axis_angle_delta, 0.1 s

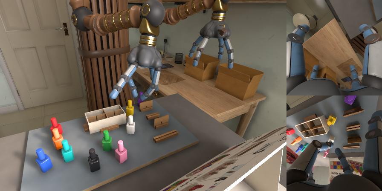R 593 -209 152, 10 -26 -96, 95 32 1, 13, tips 0 -17 179, 137 0 165, 0 16 179, -146 0 157. L 599 222 217, 0 -1 -100, 0 -100 1, 195, tips 0 110 179, 110 0 179, 0 -110 179, -110 0 179. Camera 1020 -528 445, -68 54 -49, 61 79 2

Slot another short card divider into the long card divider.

right position: 1.6 1.8 0.1; rotation: 0.03 0.06 -1.00 8.0; thumb: 0.0 0.0 0.0; index: 0.6 0.0 -0.5; middle: 0.0 0.0 0.0; ring: 0.0 0.0 0.0
left position: 0.0 0.0 0.0
